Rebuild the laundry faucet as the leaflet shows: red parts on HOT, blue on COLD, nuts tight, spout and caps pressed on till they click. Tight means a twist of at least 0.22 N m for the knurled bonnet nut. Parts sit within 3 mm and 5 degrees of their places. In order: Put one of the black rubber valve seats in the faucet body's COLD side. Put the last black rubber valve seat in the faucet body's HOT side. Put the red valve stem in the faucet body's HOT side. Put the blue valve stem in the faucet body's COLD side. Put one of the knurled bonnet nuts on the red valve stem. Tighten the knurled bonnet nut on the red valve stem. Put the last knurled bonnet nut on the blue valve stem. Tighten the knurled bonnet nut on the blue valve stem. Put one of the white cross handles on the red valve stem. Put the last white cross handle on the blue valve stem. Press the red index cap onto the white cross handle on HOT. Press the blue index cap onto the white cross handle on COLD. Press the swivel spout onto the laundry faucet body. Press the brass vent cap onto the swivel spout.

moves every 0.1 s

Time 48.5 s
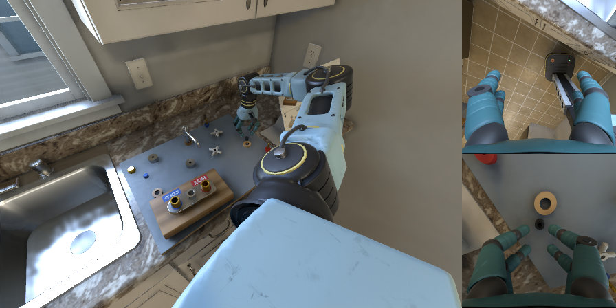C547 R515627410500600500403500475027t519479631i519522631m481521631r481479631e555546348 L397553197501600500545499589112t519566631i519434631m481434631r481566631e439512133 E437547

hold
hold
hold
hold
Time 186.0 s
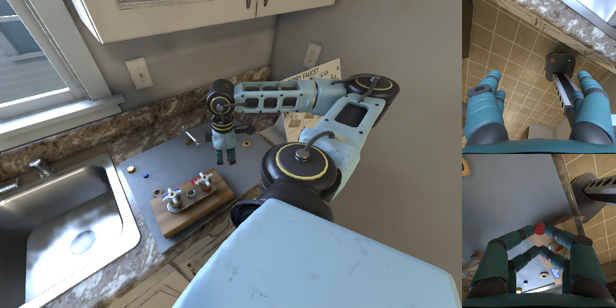C547 R493606349500600501517501401012t519487629i519515630m481506627r481494627e569546338 L397553197501600500545500589112t519566631i519434631m481434631r481566631e439512133 E437547

R442474454499529501500
R449482455499527501500
R463495464499520501500
R476505475499513501500
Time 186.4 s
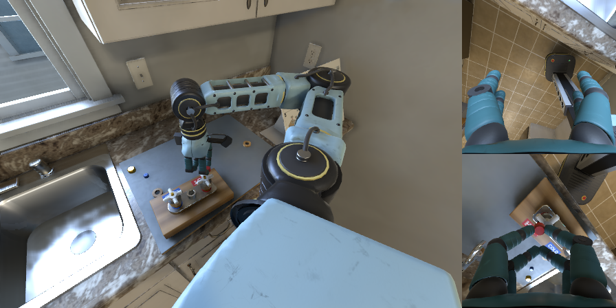C547 R475600335500600501486501401012t519487629i519515630m481506627r481494627e552547350 L397553197501600500545499589112t519566631i519434631m481434631r481566631e440512133 E437547

R488508486499507501500
hold
hold
Rt500511496i500484494
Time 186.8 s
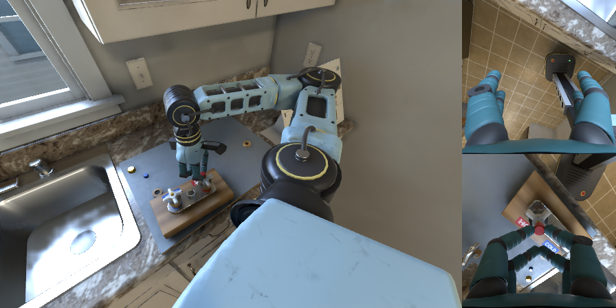C547 R473602333499600500481500402012t519487629i519515630m481506627r481494627e548548352 L397553197501600500545499589112t519566631i519434631m481434631r481566631e439512133 E437547

R501500499
hold
hold
hold
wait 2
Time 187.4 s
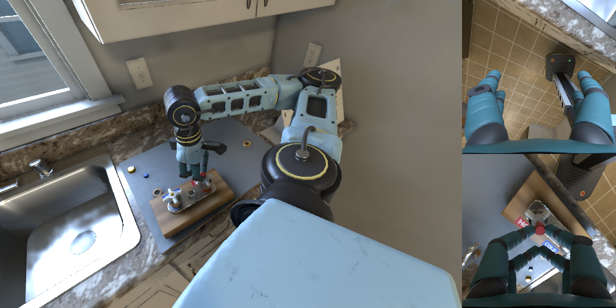C547 R473602332499600500481500402012t519488629i519516631m481506627r481494627e548548352 L397553197501600500545499589112t519566631i519434631m481434631r481566631e439512133 E437547

R502499499
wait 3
R501500500
hold
Rt500511494i500480491m500490495r500510495
R501500501t500513494i500478490m500488494r500512494
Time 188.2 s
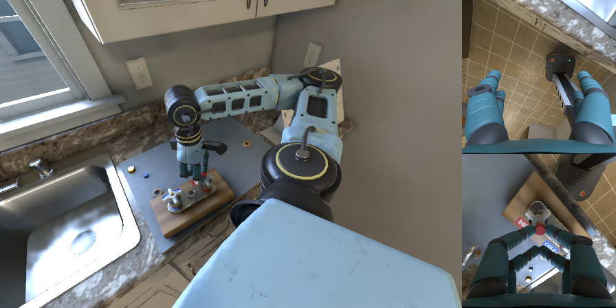C547 R473602333499600500482500402012t519488629i519516631m481506627r481494627e548548352 L397553197501600500545499589112t519566631i519434631m481434631r481566631e439512133 E437547

R502500502t500514494i500476490m500487494r500513494
R502502502
R501503501m500487493
R501505500i500476489r500513493
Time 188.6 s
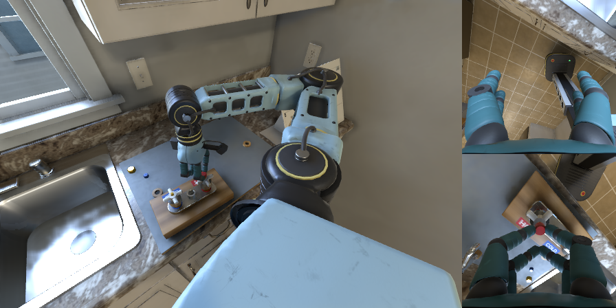C547 R473603333499600500481500402012t519488629i519516631m481506627r481495627e549548352 L397553197501600500545499589112t519566631i519434631m481434631r481566631e439512133 E437547

R501506500
R501506500
R501506500
hold
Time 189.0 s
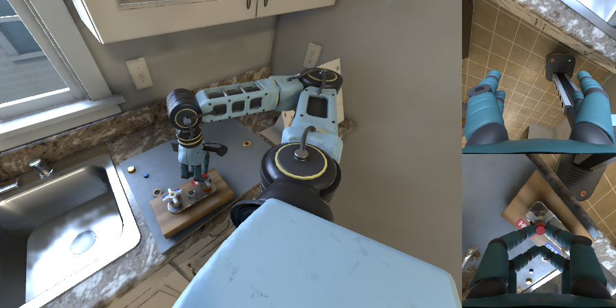C547 R473605333499600500482500402012t519488629i519516631m481506627r481495627e549548352 L397553197501600500545499589112t519566631i519434631m481434631r481566631e439512133 E437547

hold
hold
Rt500516492i500471485m500482490r500517490
R501502499t500525485i500460473m500471479r500528479
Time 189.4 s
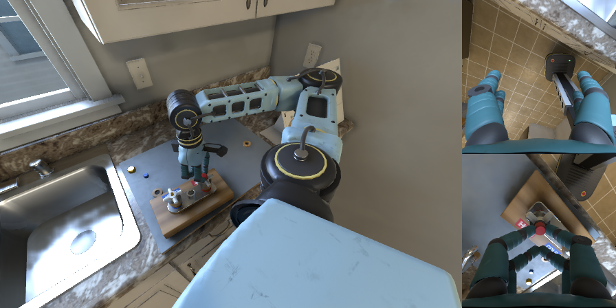C547 R473605333499600500481500402011t519488629i519516631m481505627r481495627e549548352 L397553197501600500545499589112t519566631i519434631m481434631r481566631e439512133 E437547

Rt500526484i500458471m500470477r500530477
R501503499i500457470m500470476r500531476
R501504499
R501505499
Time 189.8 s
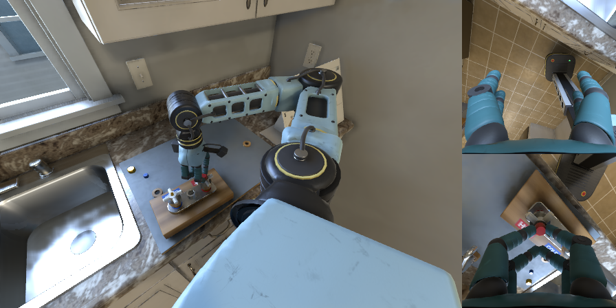C547 R473605333499600500481500402010t519489628i519516631m481505627r481495627e549548352 L397553197501600500545499589112t519566631i519434631m481434631r481566631e439512133 E437547

hold
hold
hold
R501504500
R501505500
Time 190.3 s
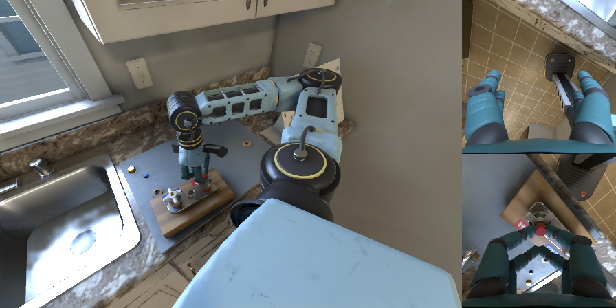C547 R473606333499600500482500402010t519490628i519516631m481505627r481495627e549548352 L397553197501600500545499589112t519566631i519434631m481434631r481566631e439512133 E437547

hold
hold
R501505500
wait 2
R501506499
R501507499
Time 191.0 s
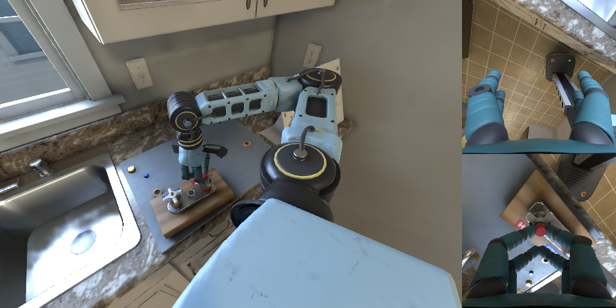C547 R473606334499600500481500402009t519490628i519515631m481505627r481495627e549548352 L397553197501600500545499589112t519566631i519434631m481434631r481566631e439512133 E437547

R501508499
Rt500524487i500457469
hold
R501507500
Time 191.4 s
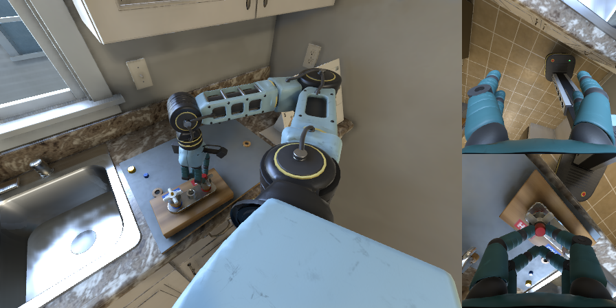C547 R473606334500600500481500402009t519489628i519515631m481505627r481495627e548548352 L397553197501600500545499589112t519566631i519434631m481434631r481566631e439512133 E437547

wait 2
R501505500
R501503500t500519490i500466479m500476483r500524483
R501502501t500507497i500487495m500491495r500509495
Rt500499500i500501500m500501500r500499500
Rt500497500i500503500m500503500r500497500
Rt500495500i500504500m500504500r500495500
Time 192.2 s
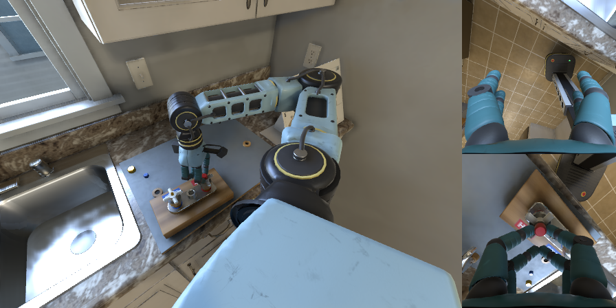C547 R473606334499600500481500402014t519487628i519517631m481507628r481493628e549548352 L397553197501600500545499589112t519566631i519434631m481434631r481566631e439512133 E437547

Rt500492502i500505500m500510502r500490502
Rt500492502i500505500m500511503r500489503
Rt500496502m500510503r500490503
R501498499i500501500m500507502r500493502
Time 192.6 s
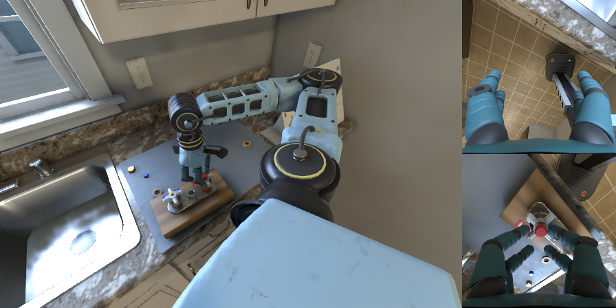C547 R473607333499600500481500402028t519478630i519523631m481517630r481482630e549548352 L397553197501600500545499589112t519566631i519434631m481434631r481566631e439512133 E437547

R501488499
R500477499500499500500i500499500
R493468502500494500500m500502500
R484467504500487500500t500499500r500499500
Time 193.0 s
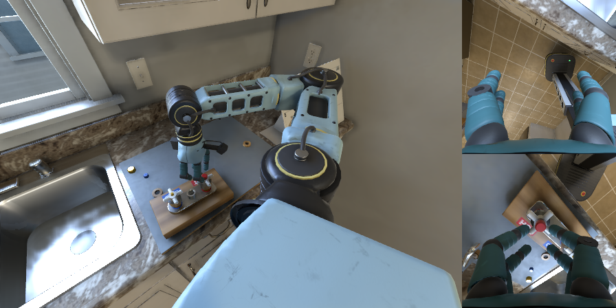C547 R473601334499600500483500401028t519479631i519522631m481521631r481479631e549548352 L397553197501600500545499589112t519566631i519434631m481434631r481566631e439512133 E437547

R468483508500476499500
R453503512500465499500
R439522516500455500500
R430533519500448501500e434510510
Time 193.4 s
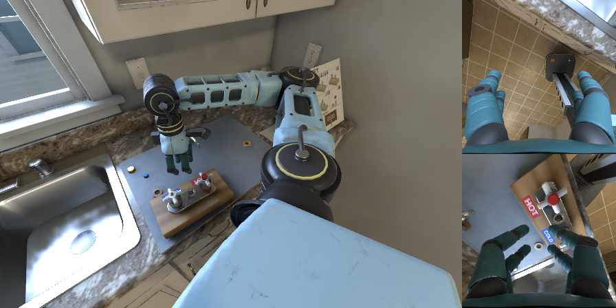C547 R460599337500600499515499401028t519478631i519522631m481522631r481478631e535549356 L397553197501600500545499589112t519566631i519434631m481434631r481566631e439512133 E437547

R425538520501444501500
R423539520501442502500
R423538519502442502500
R426538518502444502500
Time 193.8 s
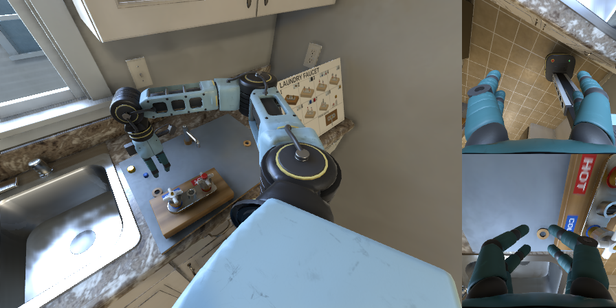C547 R437610342501600498569498428028t519478631i519522631m481522631r481478631e513552356 L397553197501600500545499589112t519566631i519434631m481434631r481566631e440512133 E437547

R435537516502450502500
R447535513501458502500
R466532509501471502500
R481529505
